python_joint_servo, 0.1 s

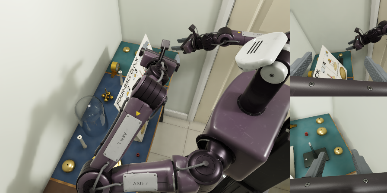R joints 117 105 -127 126 -26 -28 -93, 518 -396 135, 83 -3 -55, 2 -100 9, 54. L joints 87 43 -42 132 -64 -3 -77, 401 -47 423, 42 -83 -36, -90 -34 -27, 110. Torso joints 680. Base. Camera 84 476 1017, 34 -45 -82, -80 -60 0
right.servo_j([2.042, 1.833, -2.225, 2.206, -0.459, -0.483, -1.623])
right.gripper.move(0.054)
left.servo_j([1.512, 0.757, -0.731, 2.306, -1.120, -0.053, -1.343])
left.gripper.move(0.110)
torso.move(0.680)
base.move(0.000, 0.000, 0.000)

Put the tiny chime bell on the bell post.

right.servo_j([1.922, 1.604, -2.272, 2.071, -0.295, -0.545, -1.436])
left.servo_j([1.508, 0.759, -0.730, 2.309, -1.118, -0.054, -1.344])
torso.move(0.681)
